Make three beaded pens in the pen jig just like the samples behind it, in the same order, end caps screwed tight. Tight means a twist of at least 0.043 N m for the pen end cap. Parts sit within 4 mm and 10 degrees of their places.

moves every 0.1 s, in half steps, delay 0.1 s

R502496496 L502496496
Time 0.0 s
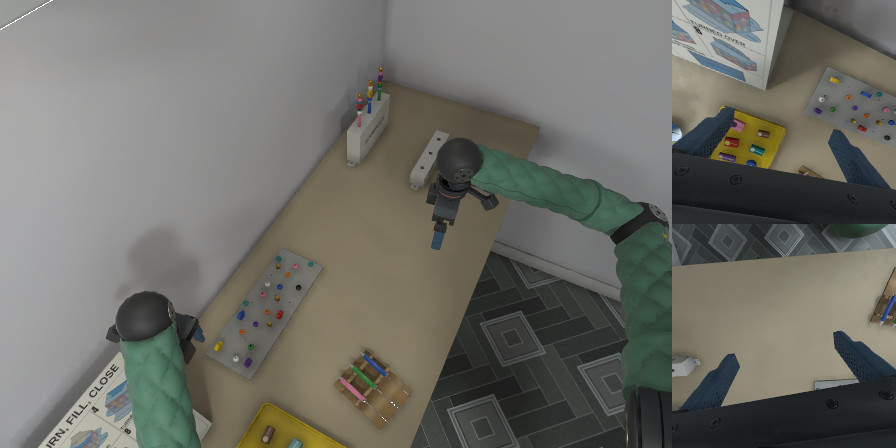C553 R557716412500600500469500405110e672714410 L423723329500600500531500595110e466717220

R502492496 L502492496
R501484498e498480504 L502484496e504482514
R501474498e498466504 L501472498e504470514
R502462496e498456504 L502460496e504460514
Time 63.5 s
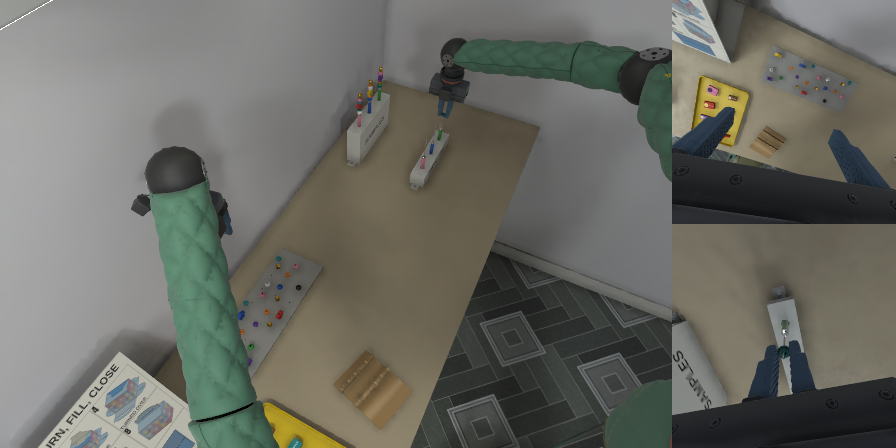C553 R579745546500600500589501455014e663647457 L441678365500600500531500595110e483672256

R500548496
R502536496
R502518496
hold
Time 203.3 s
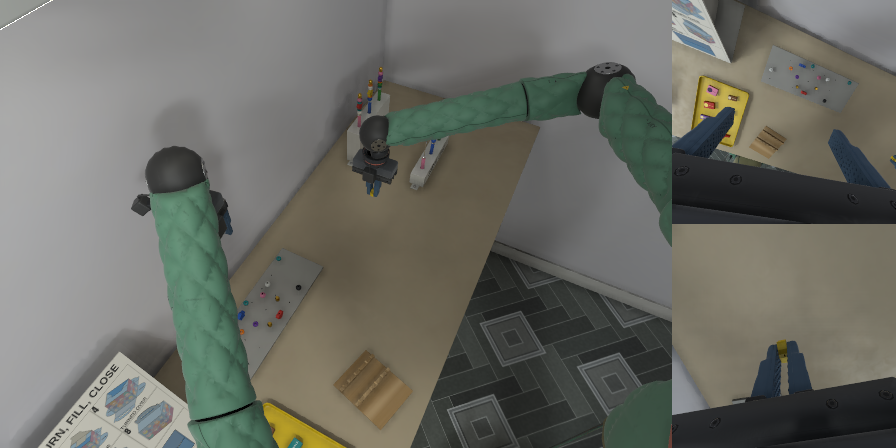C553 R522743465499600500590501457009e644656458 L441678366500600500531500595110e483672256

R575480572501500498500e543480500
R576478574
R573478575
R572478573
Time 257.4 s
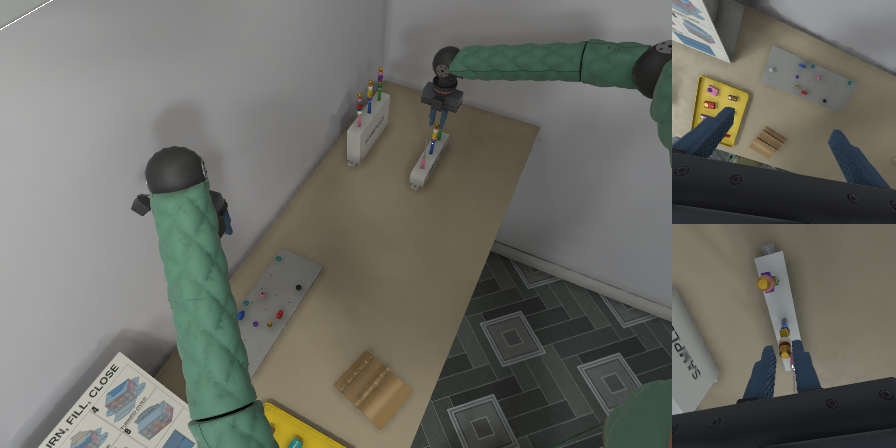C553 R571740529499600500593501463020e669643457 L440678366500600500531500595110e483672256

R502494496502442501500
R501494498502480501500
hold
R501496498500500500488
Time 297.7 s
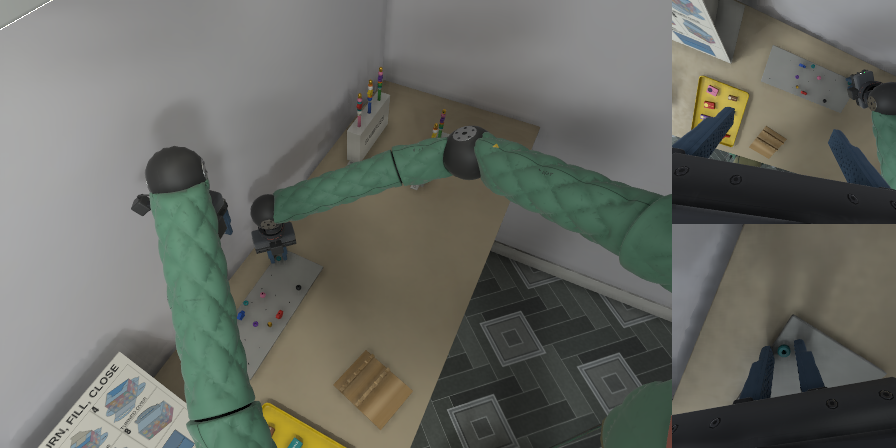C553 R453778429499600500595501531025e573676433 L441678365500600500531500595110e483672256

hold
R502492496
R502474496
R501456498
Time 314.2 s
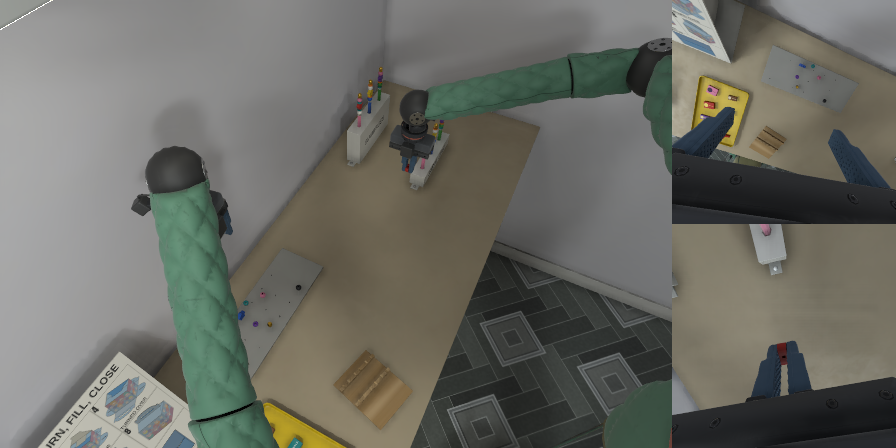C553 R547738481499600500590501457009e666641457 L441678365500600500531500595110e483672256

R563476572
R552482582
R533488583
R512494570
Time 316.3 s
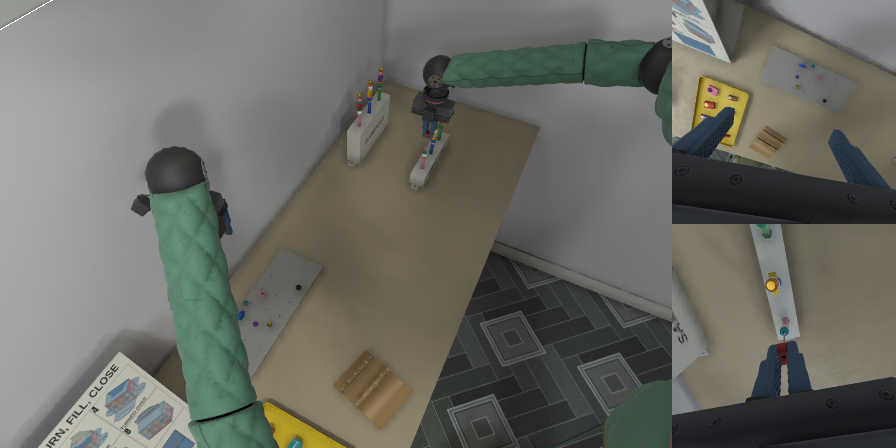C553 R562737513499600500590501457009e671640457 L441678365500600500531500595110e483672256

R500502496
R500502496
R500502496
R500504496
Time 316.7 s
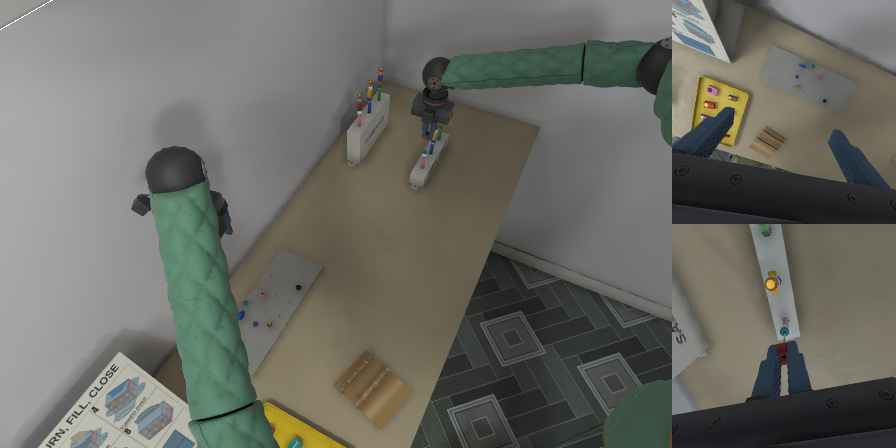C553 R562738513499600500590501457009e670640457 L441678366500600500531500595110e483672256

R500504496
R502512496
R504522497
R505532496
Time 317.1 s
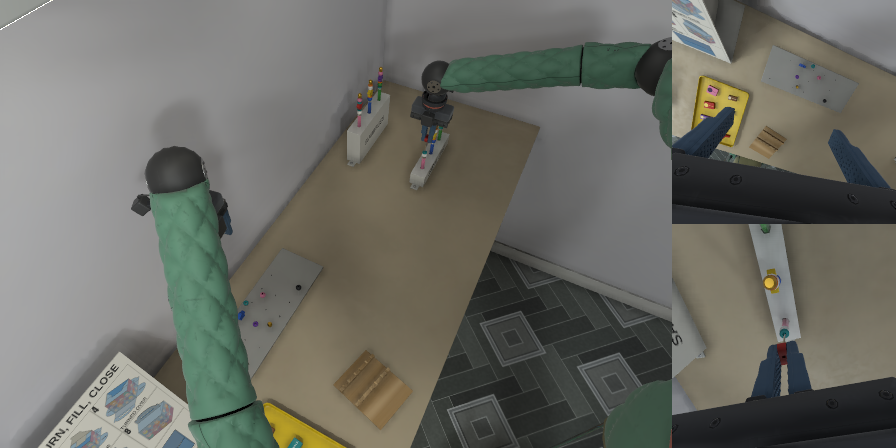C553 R562741512499600500590501457009e669641457 L441678365500600500531500595110e483672256

R503536495
R500532496
R499522497e462514507
R501510498
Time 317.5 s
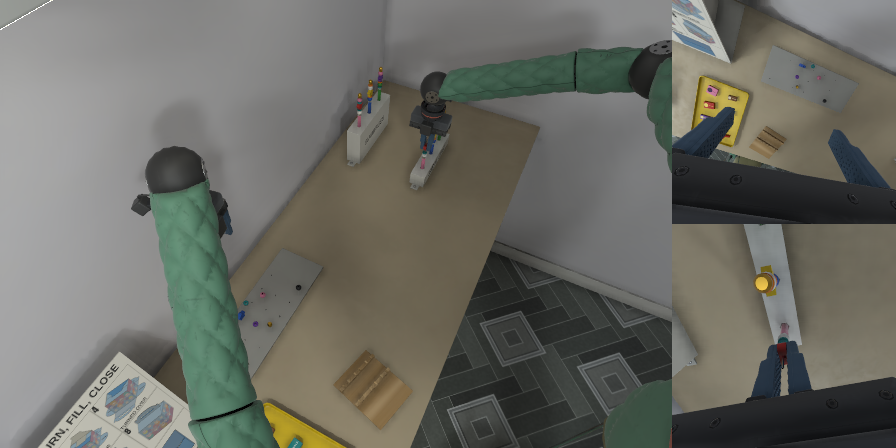C553 R562749512500600500590500457009e667643457 L441678366500600500531500595110e483672256

hold
hold
hold
R502496496500500500510
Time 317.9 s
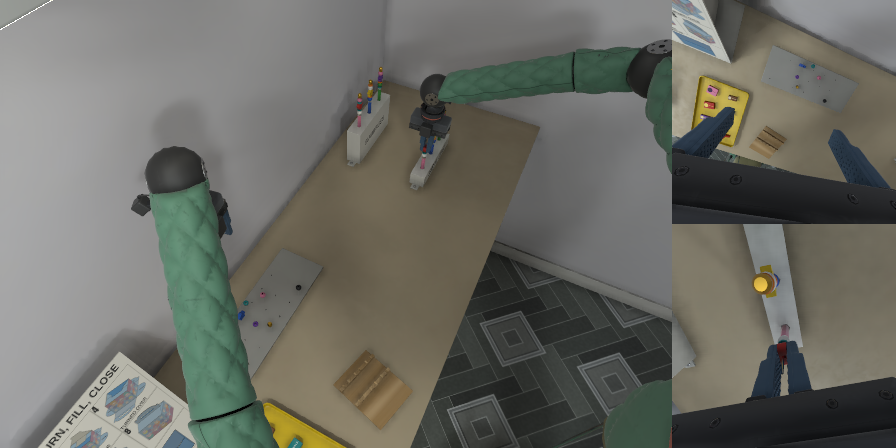C553 R562750512499600500590501457009e666643457 L441678365500600500531500595110e483672256

hold
hold
hold
R502492496
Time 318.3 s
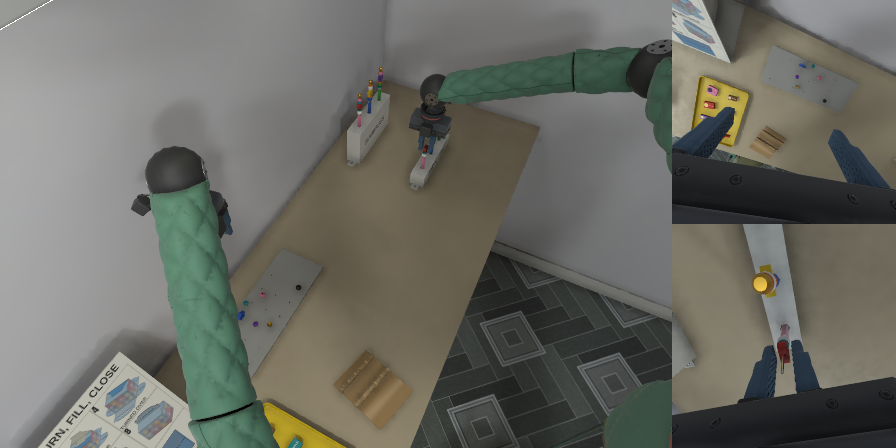C553 R562750512499600500590501457019e666643457 L440678366500600500531500595110e483672256

R502480496
R501462498
R502436496
R504422488
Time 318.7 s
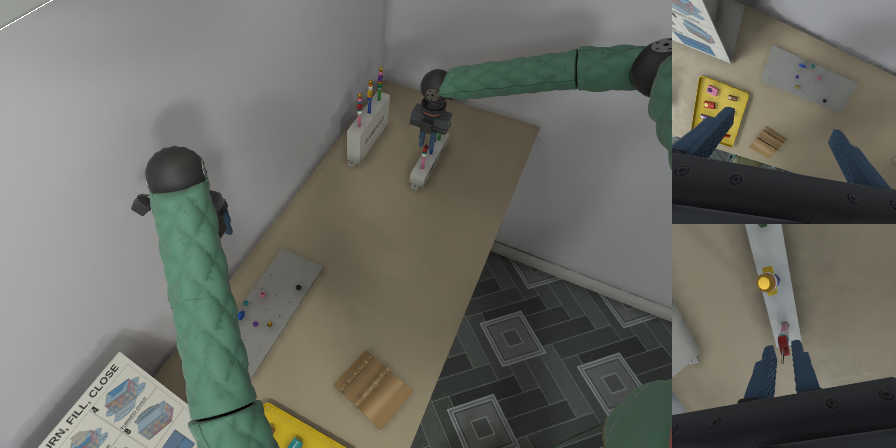C553 R562745512499600500590501457019e668642457 L440678366500600500531500595110e483672256

R507440454500508500500
R503472422500518500500
R476498413500520500500
R446512419500518500500
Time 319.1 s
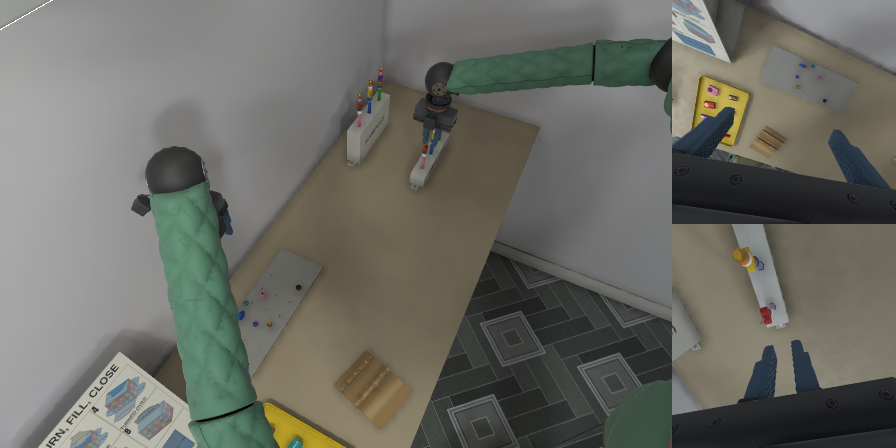C553 R562735501499600501586501449019e675638456 L441678365500600500531500595110e483672256

R426518426498518499500
R421518431498518499504
R423516432500518500500
R426514431500518500497
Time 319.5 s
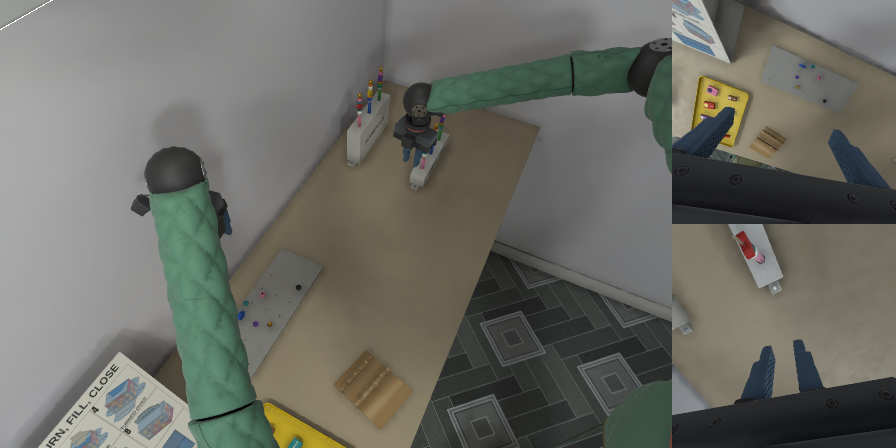C553 R546740486500600500578500438023e666642457 L440678366500600500531500595110e483672256

R428512435500518500500e419526507
R425512433499518502500
R421514431501520503500
R425518433500518500500
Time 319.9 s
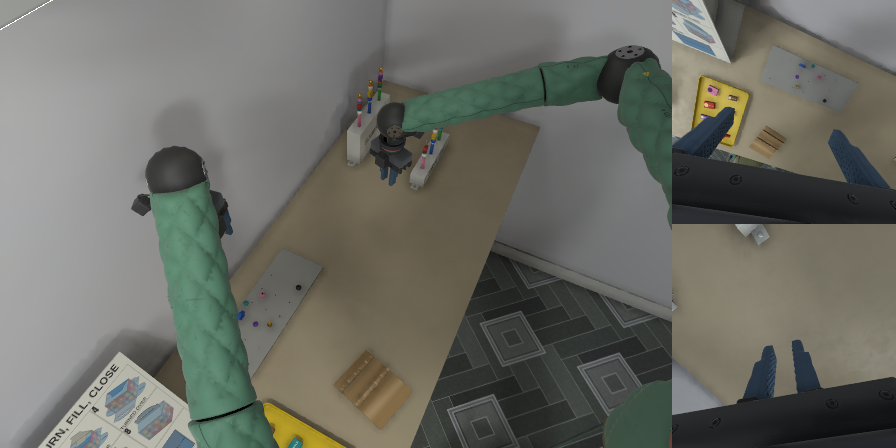C553 R529743471499600500569501427020e652647459 L441678365500600500531500595110e483672256

R424518435500518500500
R424518435500518500500
R423516432500518500500
R425512433500518500504e406532486
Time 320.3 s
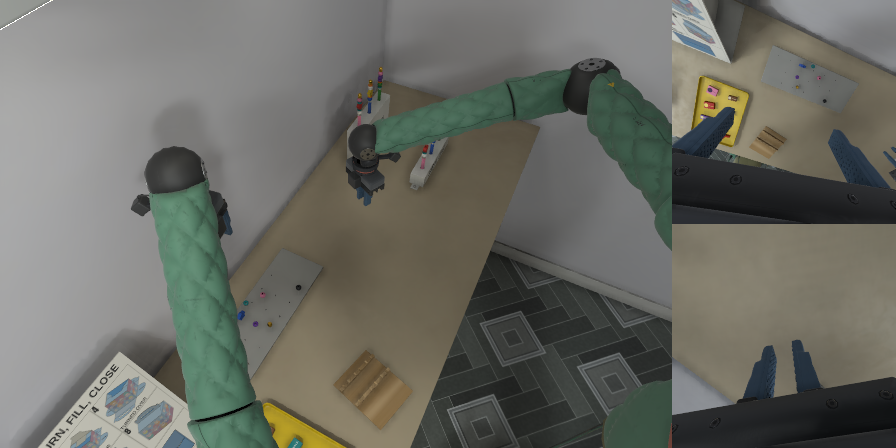C553 R512748457500600500558500418020e636653458 L440678366500600500531500595110e483672256

R423514432502518501500e403530482
R420514433502518501500e399534478
R424516435500518500500e405536474
R422516434499518502500e402536471
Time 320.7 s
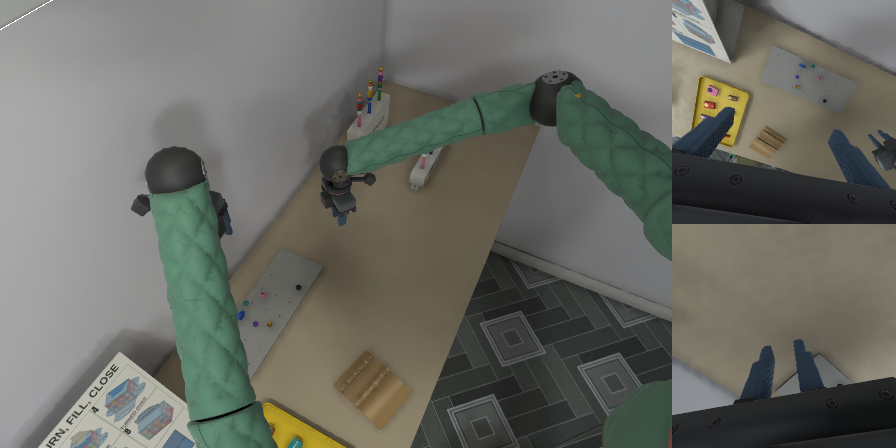C553 R494752443500600501546500411024e618658455 L440678365500600500531500595110e483672256

R427518434500518500500e407536466
R427518432500518500503e403534462
R427516432502518501500
R425514433502518501500
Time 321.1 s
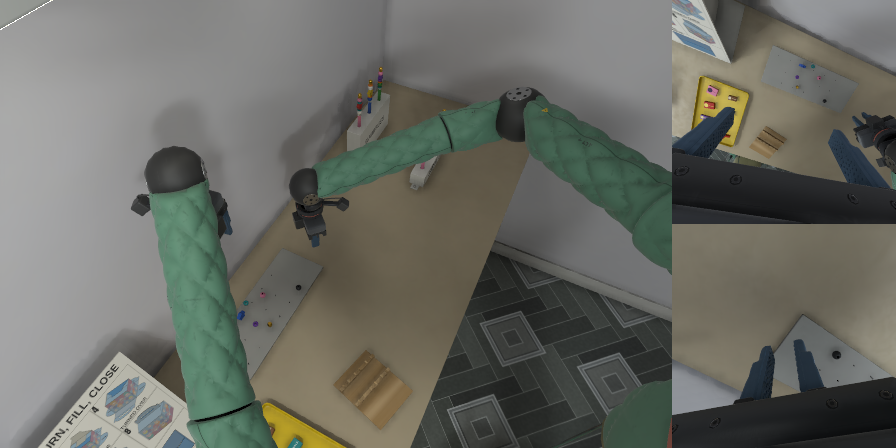C553 R477757429500600500533500405024e600664450 L440678366500600500531500595110e483672256

R424514435499518502495
R422516434499518502496
R424516435502518501500e403528439
R423514432502518501500e401526434
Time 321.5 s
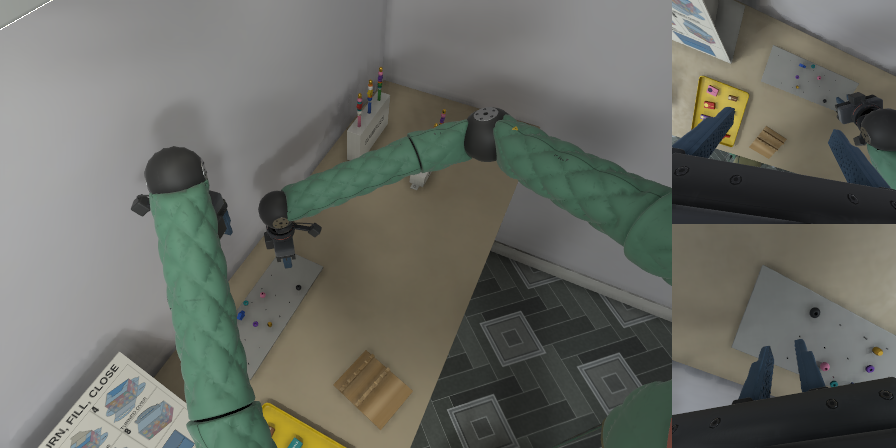C553 R460762414500600500519500402022e583670441 L440678365500600500531500595110e483672256

R425514433502518501500e406528430
R425516433500518500500e407530423
R429518437500516500500
R435520443501514503500
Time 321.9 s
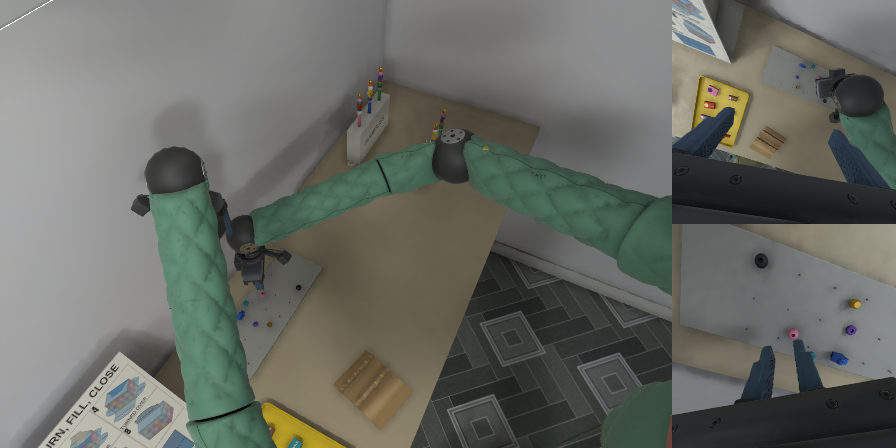C553 R443766400501600500506500400023e565674428 L440678365500600500531500595110e483672256

R457522461501512503500
R479522480502508501500
R493512492
hold
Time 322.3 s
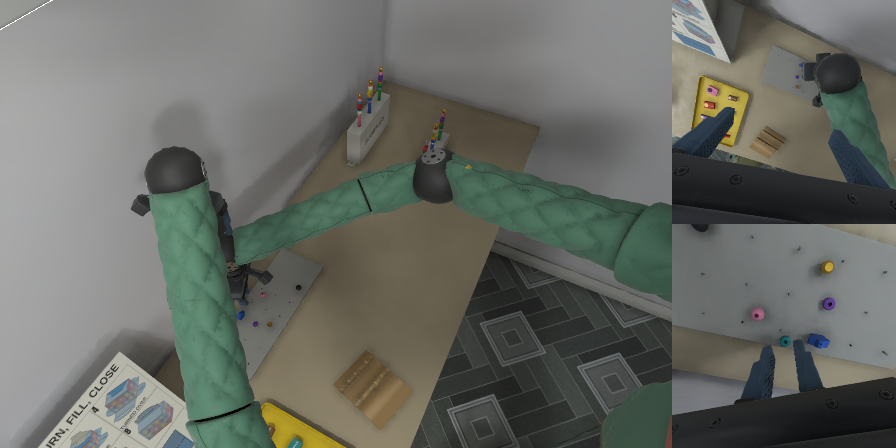C553 R434772393500600501498501400023e555679418 L440678366500600500531500595110e483672257

R501496498
hold
hold
R500508496
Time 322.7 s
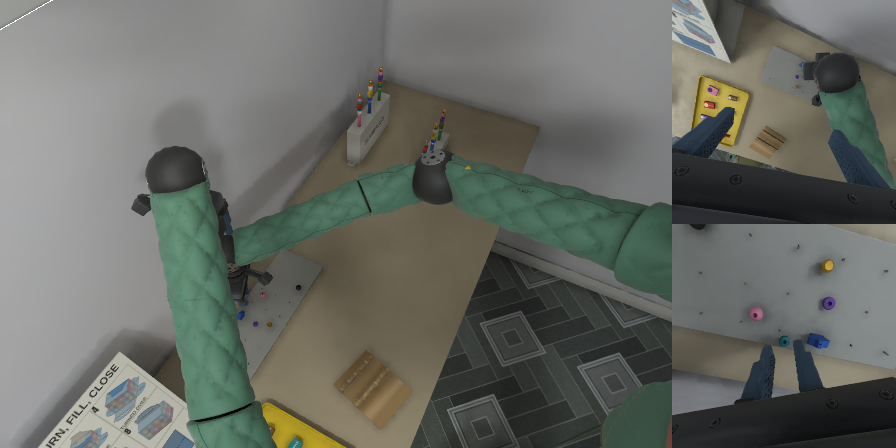C553 R434772393500600501498501400023e554679417 L441678365500600500531500595110e483672256

R500518496
R502524496
R501522498
R504514497
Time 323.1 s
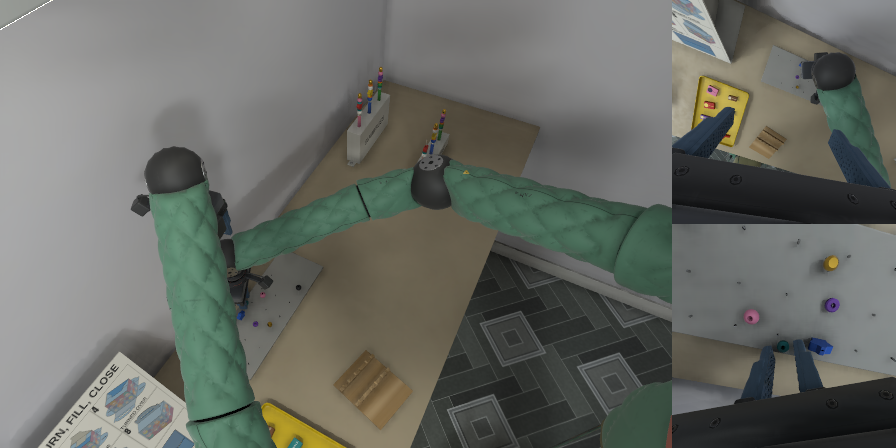C553 R434777393500600501498501400023e554681416 L440678365500600500531500595110e483672256

hold
R503498499
R501496498
R501496498500500500487
hold
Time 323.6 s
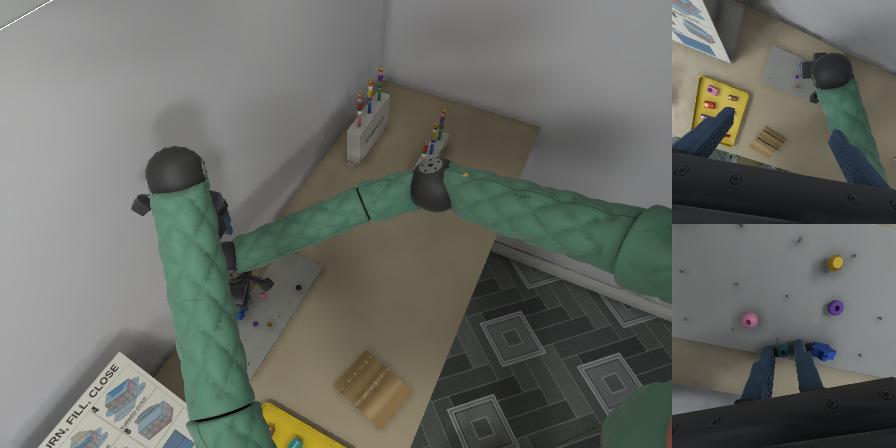C553 R434778393500600501498501400023e554683415 L441678365500600500531500595110e483672256

hold
R502496496
R502484496
R502464496e483488489
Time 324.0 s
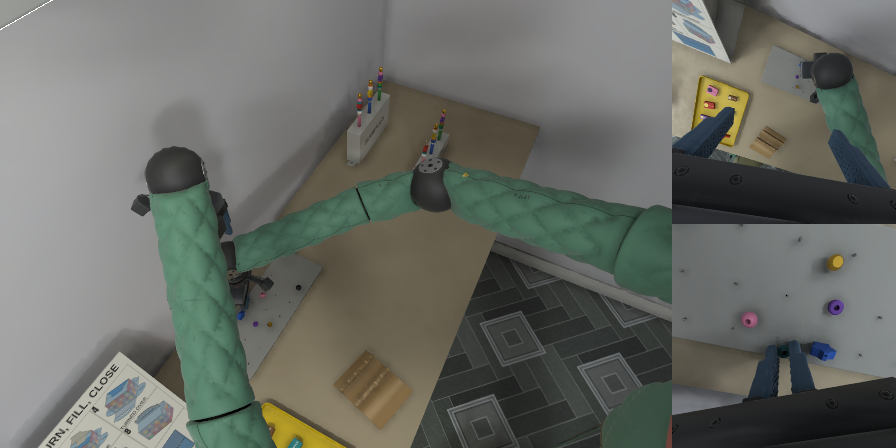C553 R434778393500600501498501400013e554683415 L440678365500600500531500595110e483672256

R501450498
R502452496
R502464496
R502482496
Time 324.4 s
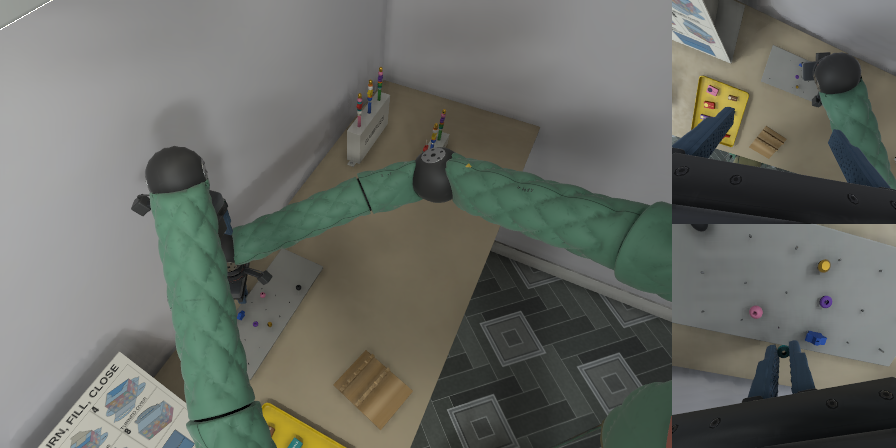C553 R434769393500600501498501400013e554678418 L441678365500600500531500595110e483672256

hold
hold
hold
hold
hold
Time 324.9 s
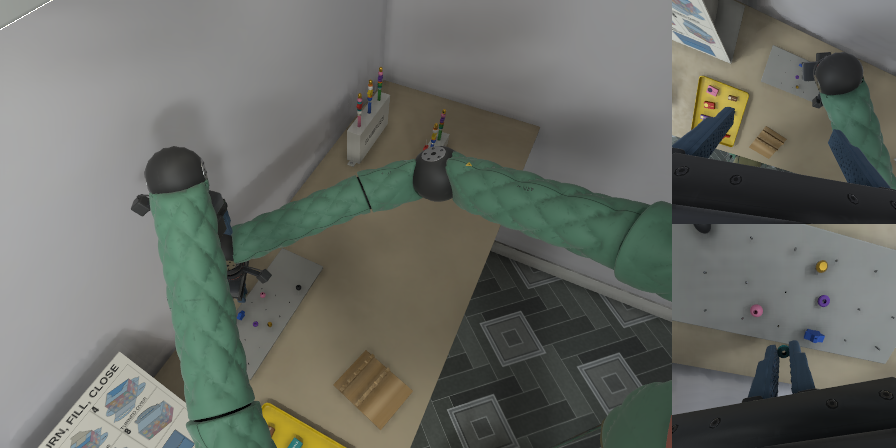C553 R434768393500600501498501400013e554677418 L440678366500600500531500595110e483672256

R504496497
hold
R503496499
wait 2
R518490512500496500500
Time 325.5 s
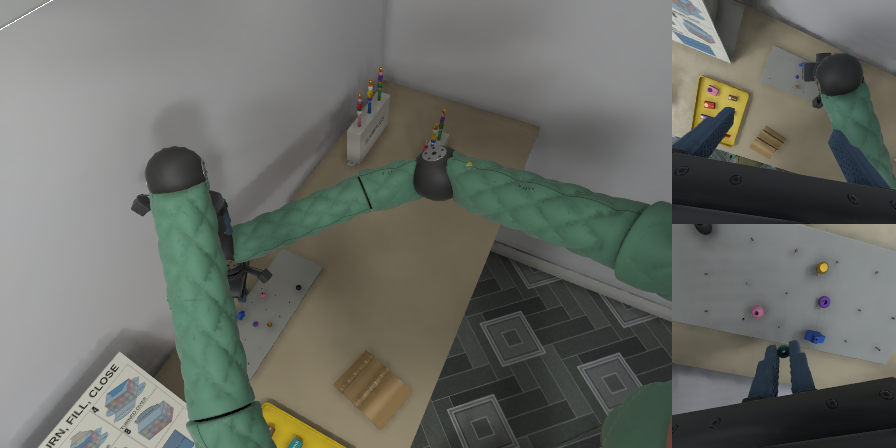C553 R434768393500600501498501400013e555677418 L440678365500600500531500595110e483672256

R540484528500492500500
R560480545500488500500
R572478556500484500500e547488543
R578474562500482500500
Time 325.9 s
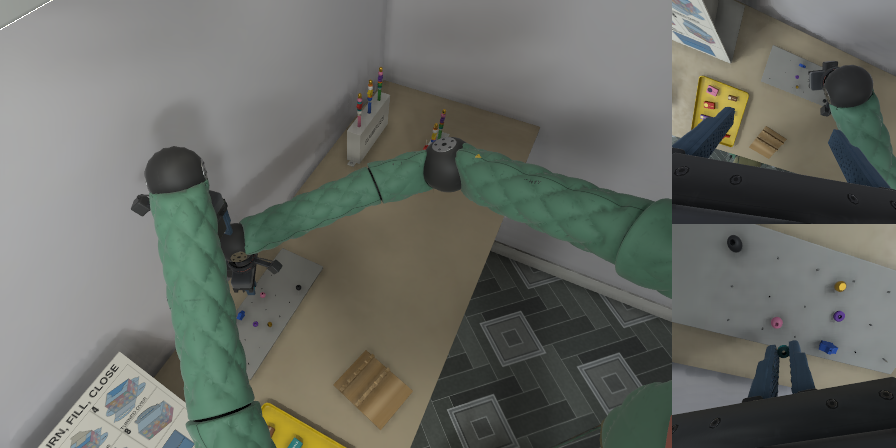C553 R442766399500600501504501400013e562676426 L441678366500600500531500595110e483672257

R575474558498482499500
R578476562500480500500
R578478562501480498500
R578478562501482498500e555480534
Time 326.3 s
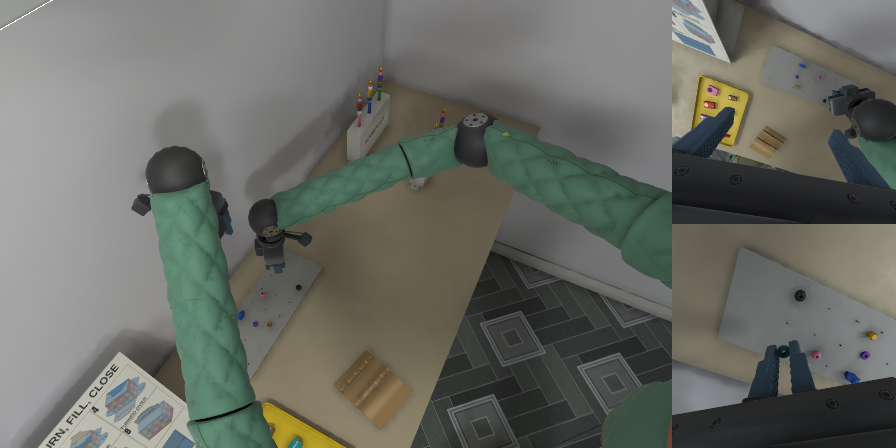C553 R459761413499600501518501402013e580671439 L441678365500600500531500595110e483672256

R582476564500482500500
R578476562498482499500
R578476562498482499500
R576476561500484500500
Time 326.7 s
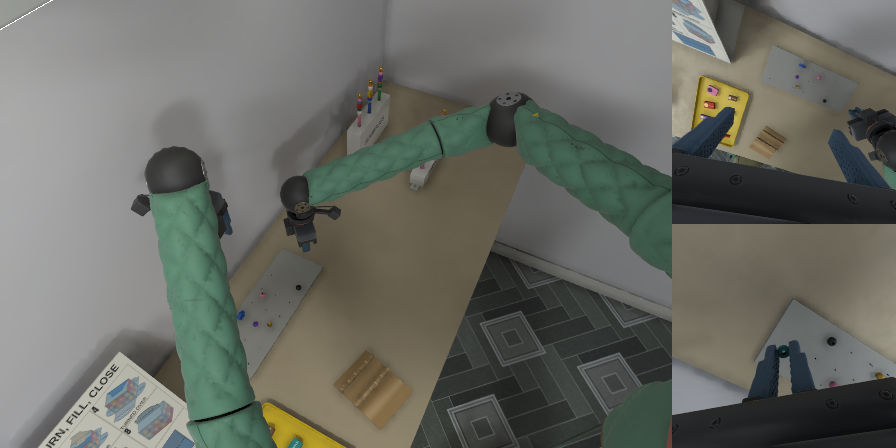C553 R476757427499600500532501405013e597665448 L441678365500600500531500595110e483672256

R578478562501482498500
R580476563501482498500e558480519
R578476562500482500500e559476518
R578476562500482500500
